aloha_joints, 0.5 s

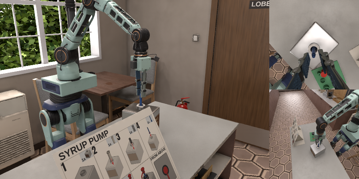R joints -21 30 -17 95 10 56 110, 541 74 238, 1 0 -100, 94 -34 0, 28. Torso joints 455. Camera 1215 -774 598, -62 73 -30, 77 64 -1
[-0.359, 0.526, -0.291, 1.658, 0.178, 0.977, 1.925, 0.20, 0.455]

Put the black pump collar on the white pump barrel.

[-0.351, 0.497, -0.290, 1.630, 0.156, 1.039, 1.881, 0.23, 0.455]
